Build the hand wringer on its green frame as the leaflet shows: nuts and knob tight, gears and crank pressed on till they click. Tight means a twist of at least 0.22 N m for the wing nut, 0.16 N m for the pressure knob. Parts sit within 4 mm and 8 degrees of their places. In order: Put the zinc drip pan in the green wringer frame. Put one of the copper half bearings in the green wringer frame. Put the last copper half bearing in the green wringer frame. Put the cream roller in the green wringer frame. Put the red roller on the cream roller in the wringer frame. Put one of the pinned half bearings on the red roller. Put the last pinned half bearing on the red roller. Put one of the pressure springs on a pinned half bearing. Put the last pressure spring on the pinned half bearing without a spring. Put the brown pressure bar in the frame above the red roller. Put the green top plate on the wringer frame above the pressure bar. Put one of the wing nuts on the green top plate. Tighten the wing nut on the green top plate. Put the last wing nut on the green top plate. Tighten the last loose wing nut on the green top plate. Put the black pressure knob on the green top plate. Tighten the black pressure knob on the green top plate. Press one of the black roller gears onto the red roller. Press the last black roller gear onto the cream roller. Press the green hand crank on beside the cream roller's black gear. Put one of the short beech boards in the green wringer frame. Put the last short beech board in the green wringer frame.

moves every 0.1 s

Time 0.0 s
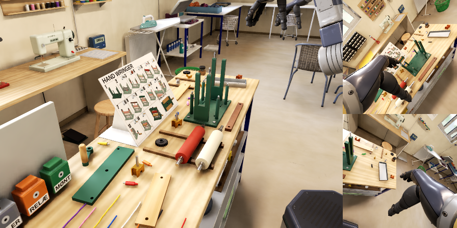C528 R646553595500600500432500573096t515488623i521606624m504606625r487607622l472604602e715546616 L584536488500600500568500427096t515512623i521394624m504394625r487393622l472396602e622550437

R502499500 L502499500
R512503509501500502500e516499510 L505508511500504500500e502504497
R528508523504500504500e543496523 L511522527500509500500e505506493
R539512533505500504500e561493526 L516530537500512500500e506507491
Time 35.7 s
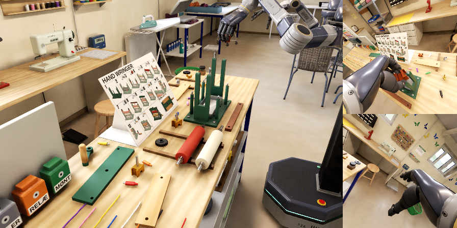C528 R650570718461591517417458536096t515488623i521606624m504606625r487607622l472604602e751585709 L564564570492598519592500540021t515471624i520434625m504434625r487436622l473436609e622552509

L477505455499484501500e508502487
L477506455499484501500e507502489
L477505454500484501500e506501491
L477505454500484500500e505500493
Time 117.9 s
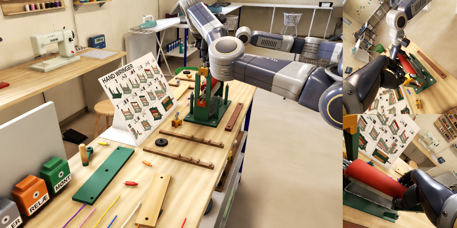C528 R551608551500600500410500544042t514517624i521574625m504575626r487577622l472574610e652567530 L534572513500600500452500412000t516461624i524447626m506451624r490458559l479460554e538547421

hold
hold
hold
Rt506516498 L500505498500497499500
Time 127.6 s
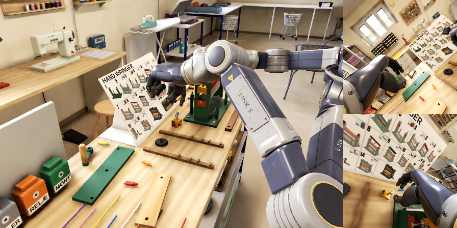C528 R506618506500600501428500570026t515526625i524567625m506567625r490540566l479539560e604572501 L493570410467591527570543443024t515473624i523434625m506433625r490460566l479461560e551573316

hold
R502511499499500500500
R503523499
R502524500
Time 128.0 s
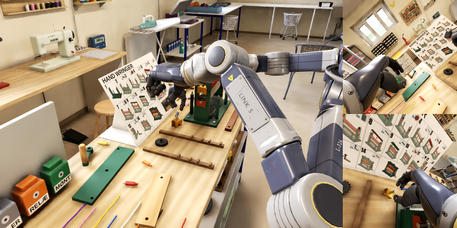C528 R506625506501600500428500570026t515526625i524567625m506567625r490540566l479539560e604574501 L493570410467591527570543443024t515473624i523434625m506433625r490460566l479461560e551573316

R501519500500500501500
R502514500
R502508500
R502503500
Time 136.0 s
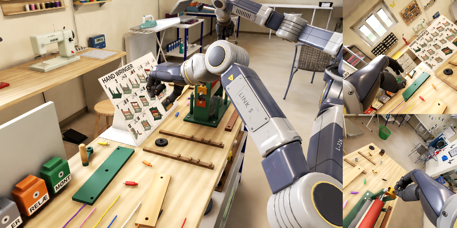C528 R559570570500600500536500593000t515542624i525554626m506551625r490541559l478541553e618544516 L493570410467591527570542443024t515473624i523434625m506433625r490460566l479461560e551573316

R502500499
hold
hold
hold
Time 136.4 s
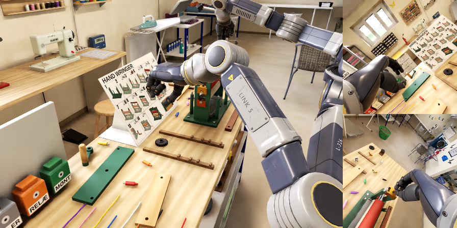C528 R559570570500600500536500593000t515542624i525554626m506551625r490541559l478541553e619544516 L493570410467591527570542443024t515473624i523434625m506433625r490460566l479461560e551573316

R502500500e500496499
R502502500e501499499
R503503499e500502501
R503503499
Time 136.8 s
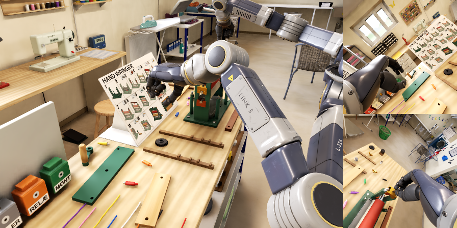C528 R559572570500600500536500593000t515542624i525554626m506551625r490541559l478541553e619544517 L493570410467591527570542443024t515473624i523434625m506433625r490460566l479461560e551573316

R502501500
hold
hold
hold
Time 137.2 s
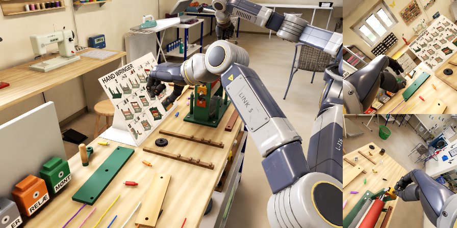C528 R559572570500600500536500593000t515542624i525554626m506551625r490541559l478541553e619544517 L493570410467591527570542443024t515473624i523434625m506433625r490460566l479461560e551573316

R502505497500502500500
R502513496500503500500
R501522498500502500500
R502529499
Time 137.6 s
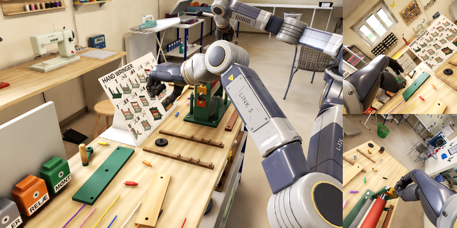C528 R559578569500600500539500592000t515542624i525554626m506551625r490541559l478541553e620548518 L493570410467591527570543443024t515473624i523434625m506433625r490460566l479461560e551573316

R502529499
R502524500
R502517499
R502511499
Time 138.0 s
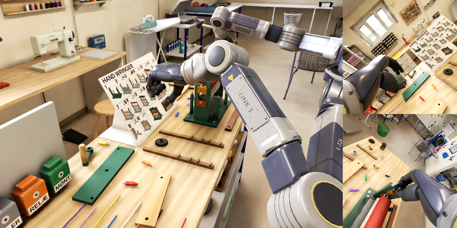C528 R559589569500600500539500592000t515542624i525554626m506551625r490541559l478541553e622555519 L493570411467591527570542443024t515473624i523434625m506433625r490460566l479461560e551573316

R502508500
R502507499
R501505499
hold
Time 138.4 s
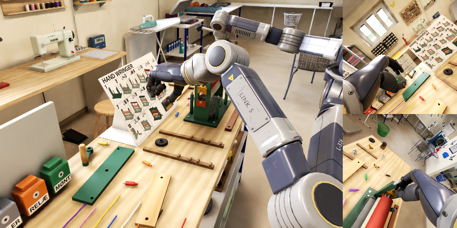C528 R559592569500600500539500592000t515542624i525554626m506551625r490541559l478541553e622556520 L494570410467590527570543443024t515473624i523434625m506433625r490460566l479461560e551573316

hold
hold
R502499500t501505498i498496499m500499499 L501499500
Rt501501499i499500499m500503500r500500501l501500501
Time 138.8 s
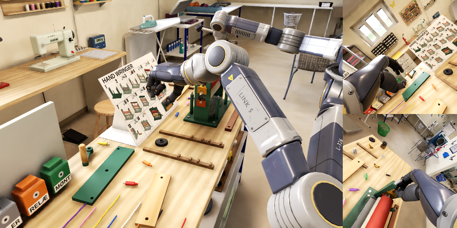C528 R559593569500600500539500592000t515542624i524554626m506551624r490541559l478541553e622557520 L493570410467591527570542443024t515473624i523434625m506433625r490460566l479461560e551573316

R503498499t500492500i501507500m500510501r500500502l500500502
R503495499t500486500i501510499m500514501r500497504l500499506
R503483501i501511500m500514501r500498504
R503470501i499508499m500511500l501499503e495479496
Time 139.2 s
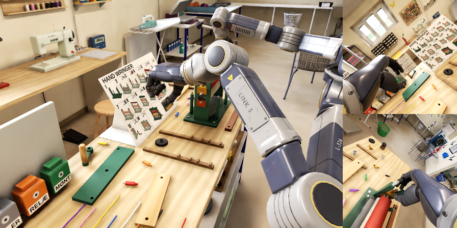C528 R559588569500600500539500592021t515529624i525565625m506565625r490539564l478539559e622555520 L493570410467591527570542443024t515473624i523434625m506433625r490460566l479461560e551573316

R501466501501496499500i498505500m500506500
R499467503501490498500i499501500m500501500r500501501l500500501
R498475504501486497500m500498500
R497482506501483496500i500498500r500501501
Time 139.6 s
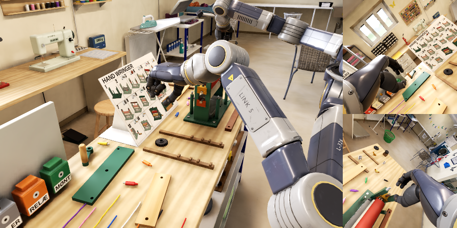C528 R558575571504600502523497597025t515528624i524567625m506567625r491540565l478539560e622547519 L493570410467590527570543443024t515473624i523434625m506433625r490460566l479461560e551573316

R498487507502482496500i500499500r500501501
R498490507502482497500
R498492506502482497500
R498494506502483496500
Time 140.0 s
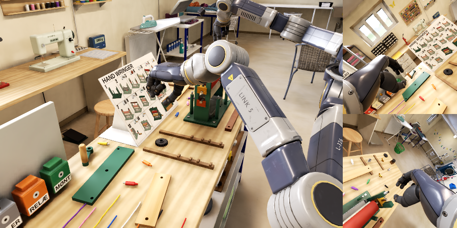C528 R556571574509599506495494600024t515527624i524566625m506567625r491541566l478539560e625546521 L493570410467591527570543443024t515473624i523434625m506433625r490460566l479461560e551573316

R498497506502483496500
R497498506501482496500
R497499506501482496500
R499500506502484497500
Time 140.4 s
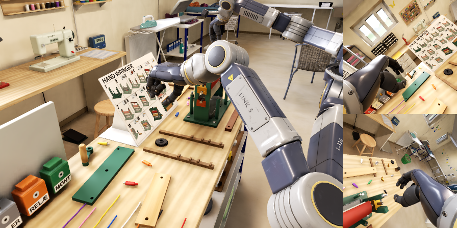C528 R555570577513598512468493595024t515527624i524566625m506567625r491541566l478539560e627546522 L493570410467591527570542443024t515473624i523434625m506433625r490460566l479461560e551573316

R500500504501490498500e504498502
R501500501
hold
hold
hold
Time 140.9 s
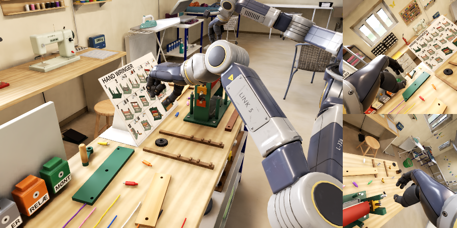C528 R554570578514598513463493593024t515527624i524566625m506567625r491541566l478539560e629546523 L493570410467591527570543443024t515473624i523434625m506433625r490460566l479461560e551573316

B503495503
B508486507
B513476512
B518467517
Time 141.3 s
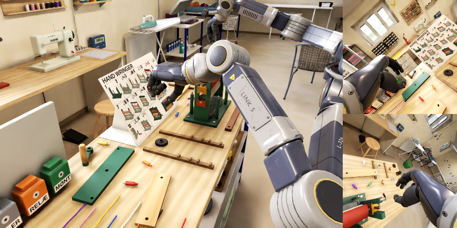C528 R552570581513598514461493592024t515527624i524566625m506567625r491541566l478539560e628546529 L494570412466590526571543445024t515473624i523434625m506433625r490460566l479461560e554573321

B522459521
B526453524
B529449527
B531446529
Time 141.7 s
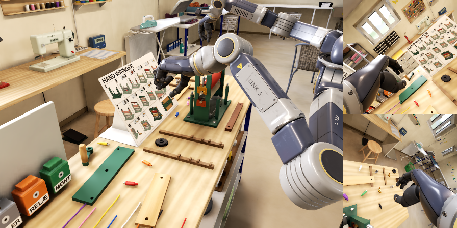C528 R543570598512598514454493589024t515527624i524566625m506567625r491541566l478539560e622546550 L498569426464591523575543450024t515473624i523434625m506433625r490460566l479461560e564573338

B532445529
B532445529
B531446528
B528450526
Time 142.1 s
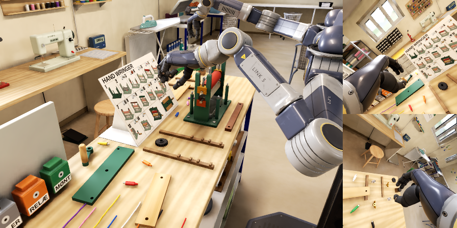C528 R529570617511598515447493584024t515527624i524566625m506567625r491541566l478539560e613546576 L500570441462591520579542457024t515473624i523434625m506433625r490460566l479461560e574573359

B525455523
B521462520
B517470516
B512479511
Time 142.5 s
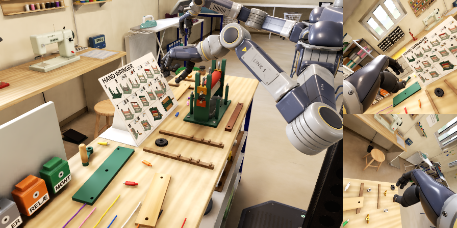C528 R519571629510598515441493581024t515527624i524566625m506567625r491541566l478539560e605546593 L501569452461591517582542462024t515473624i523434625m506433625r490460566l479461560e580573374

B506488506
hold
hold
hold
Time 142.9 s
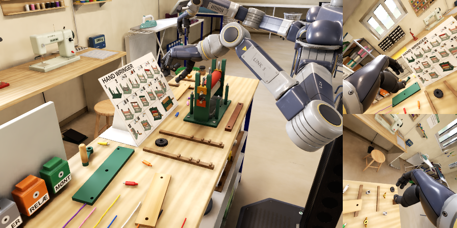C528 R518570630510598516441493580024t515527624i524566625m506567625r491541566l478539560e604546596 L502569453461590517582543463024t515473624i523434625m506433625r490460566l479461560e582573376

hold
hold
hold
hold
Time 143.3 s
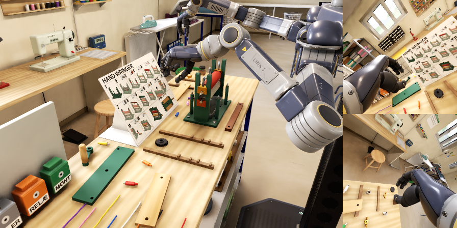C528 R517570630510598516441493580024t515527624i524566625m506567625r491541566l478539560e604546596 L501570453461591517582542463024t515473624i523434625m506433625r490460566l479461560e581573376

hold
hold
hold
Rt500499500i500501500
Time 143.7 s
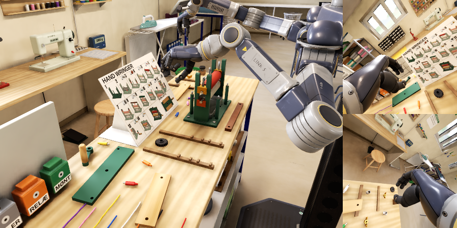C528 R518570630510598516441493580024t515527624i524566625m506567625r491541566l478539560e604546596 L501570452461590517582543463024t515473624i523434625m506433625r490460566l479461560e581573376

Rt500492502i500510503m500505502r499499504l501499500
Rt500478503i499522503m500518503r499498521l501497512
Rt500468500i498533500m499530502r496523549l500507535
Rt500470496i497525497m498532498r498559550l495538546
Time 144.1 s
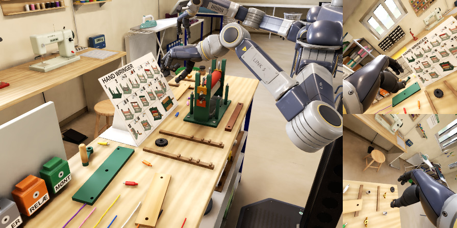C528 R518570630510598516441493580076t515501626i523594627m506590628r489548605l479539586e604546596 L501570453461591517582543463024t515473624i523434625m506433625r490460566l479461560e581573376

Ri498517496r498560531l492562530
Rm499511498l493555506
Rr501516498l499525496
Rr500509498l500509496
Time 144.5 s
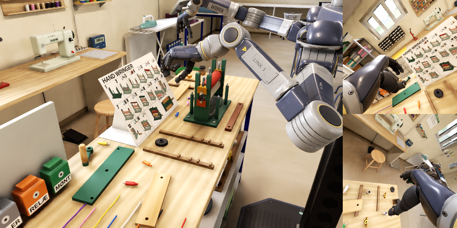C528 R518570630510598516441493580096t515488623i521605624m504606626r488602622l472600605e604546596 L501570453461591517582543463024t515473624i523434625m506433625r490460566l479461560e581573376

Rl500504498
R501505500500498500500t500512502i500490502m500494500r500494500l499499501
R498523501501491498500t500518502i500484502m500488500r500487500l500494503
R496540503502484497500i500486501r500488500
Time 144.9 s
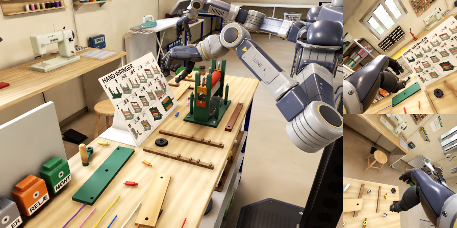C528 R517577630510598518433494574079t515501625i521593626m504598626r488596622l472598606e605549597 L501570452461590517582543463024t515473624i523434625m506433625r490460566l479461560e581573376

R495546504503481497500t500512500i500490500m500489500r500488500l501492503
R495545504503482497500t500511500i500491500m500489500r500488500l500492503
R495544503503482497500t500513500i500490500m500488500r500488500l500491502e506524504
R495545502503481497500t500505500i500491500m500488500r500488500l500486501e506522503
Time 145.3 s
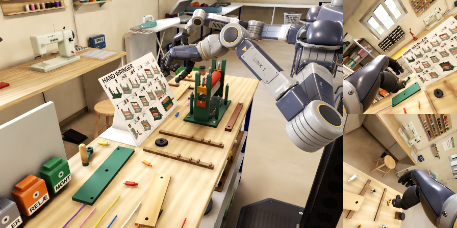C528 R514598632510596525414495552051t515516625i521581626m504584626r488581622l472587609e609561600 L501569453461591517582542463024t515473624i523434625m506433625r490460566l479461560e581573376

R496545503502482497500t500502500i500496500m500489500r500495500l500488500e505521501
R496545503502482497500t500502500i500495500m500494500r500496500l500496500
R495544503503482497500m500496500r500498500l500498500
R495539503502484498500t500499500i500498500m500499500
